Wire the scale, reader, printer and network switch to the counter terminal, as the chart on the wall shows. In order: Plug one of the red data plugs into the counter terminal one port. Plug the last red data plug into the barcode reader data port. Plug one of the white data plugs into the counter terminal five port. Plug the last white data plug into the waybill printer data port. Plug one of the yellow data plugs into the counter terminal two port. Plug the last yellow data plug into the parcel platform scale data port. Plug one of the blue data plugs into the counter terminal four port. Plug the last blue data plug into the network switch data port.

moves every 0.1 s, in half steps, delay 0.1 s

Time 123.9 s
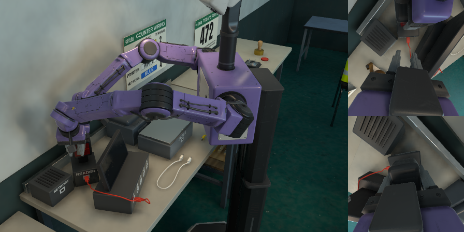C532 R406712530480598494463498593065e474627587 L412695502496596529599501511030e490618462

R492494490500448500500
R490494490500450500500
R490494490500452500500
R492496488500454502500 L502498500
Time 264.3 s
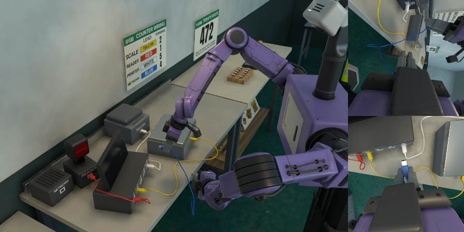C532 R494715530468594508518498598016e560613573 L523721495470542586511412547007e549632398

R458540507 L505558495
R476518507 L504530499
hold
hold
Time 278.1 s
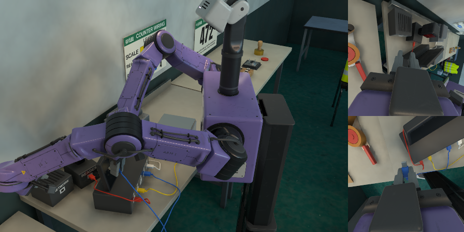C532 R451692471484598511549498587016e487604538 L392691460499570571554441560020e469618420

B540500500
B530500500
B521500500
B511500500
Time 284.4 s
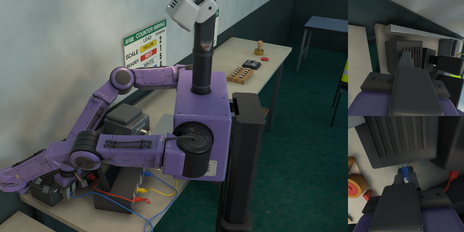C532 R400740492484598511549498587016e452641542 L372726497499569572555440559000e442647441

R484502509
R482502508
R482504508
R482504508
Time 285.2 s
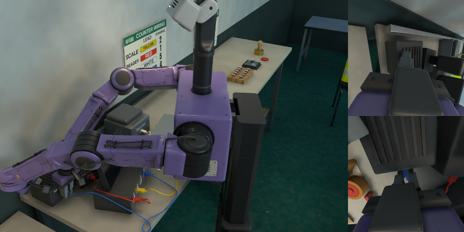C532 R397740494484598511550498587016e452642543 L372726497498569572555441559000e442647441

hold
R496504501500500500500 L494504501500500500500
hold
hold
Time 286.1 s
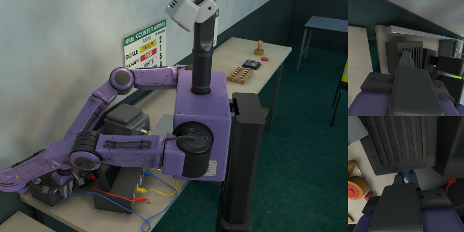C532 R397740494485598511549498587016e452642543 L371726497498569572555441559000e442647441

hold
hold
R498502500500500500515
R498502500500500500514
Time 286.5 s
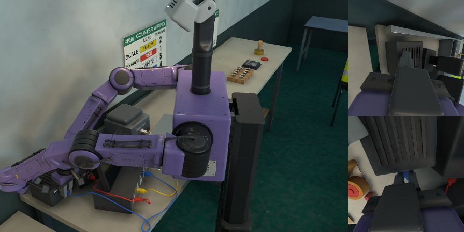C532 R397740494485598511549498587017e452641543 L371726497498570572555441559000e442646441

hold
hold
R502490500 L500490500
R502464498 L502464500
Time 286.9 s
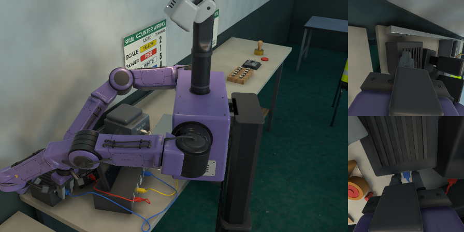C532 R397740494485598511549498587030e452642543 L371726497498570572555441559000e442646441

R503436497 L499434494500500500530
R502408490 L494408472
R505388487e509432514 L485398446
R503376484e511432515 L476400421
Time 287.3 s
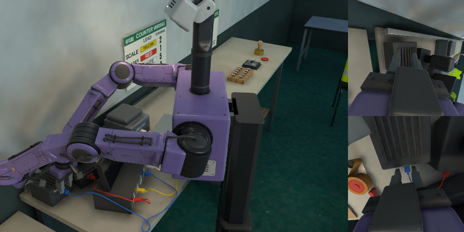C532 R397730493484598511549498587030e452635544 L370716495498570572555441559030e442639439

R503376486e514436513 L471414406
R503392486e515446507 L472430410
R503416488e513458505 L477450427
R504450493 L485468456
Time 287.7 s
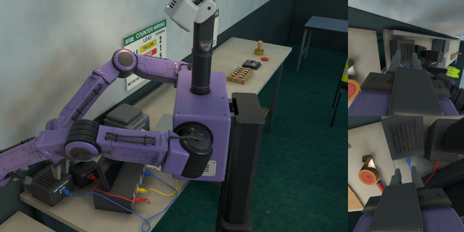C532 R397711491484598511549498587030e454625546 L366702481498569572555441559030e443632432

hold
hold
L500500500
hold
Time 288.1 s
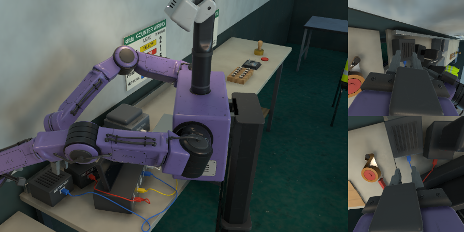C532 R398707490485598511549498587030e455621546 L365699477498570572555441559030e443632430

hold
hold
hold
hold
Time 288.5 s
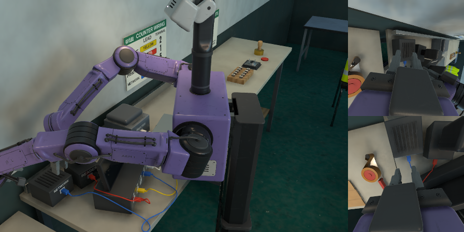C532 R398707490485598511549498587030e455622546 L365699477498569572555441559030e443632430

hold
hold
hold
hold
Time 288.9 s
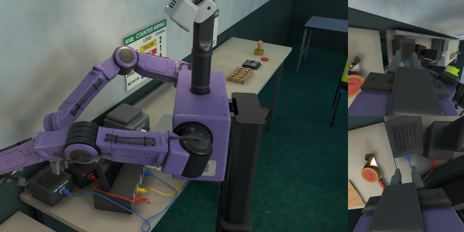C532 R398707490485598511549498587030e455622546 L365699477498570572555441559030e443632430

done
